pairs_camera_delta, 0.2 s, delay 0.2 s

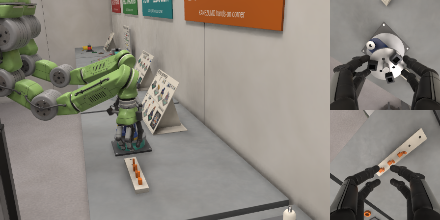R -125 130 1232, 3 95 30, 42 -29 86, 22, tips 18 -19 146, 18 19 146, -18 20 147, -18 -19 146. L -169 22 1565, 3 96 28, 82 14 -56, 72, tips 19 47 147, 18 -42 146, -18 -42 147, -18 47 147. Base. Camera 645, -3 -95 -30

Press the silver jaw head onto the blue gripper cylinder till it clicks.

R: position x=+0 y=+0 z=+0 grip=+1 thumb thumb_x=+0 thumb_y=+0 thumb_z=+0 index index_x=+0 index_y=+0 index_z=+0 middle middle_x=+0 middle_y=+0 middle_z=+0 ring ring_x=+0 ring_y=+0 ring_z=+1 | L: position x=+0 y=+2 z=+1 rotation rx=+0.0 ry=+0.0 rz=+0.1 grip=-15 thumb thumb_x=+0 thumb_y=-10 thumb_z=-1 index index_x=+0 index_y=+19 index_z=-3 middle middle_x=+0 middle_y=+17 middle_z=-1 ring ring_x=+0 ring_y=-23 ring_z=-2
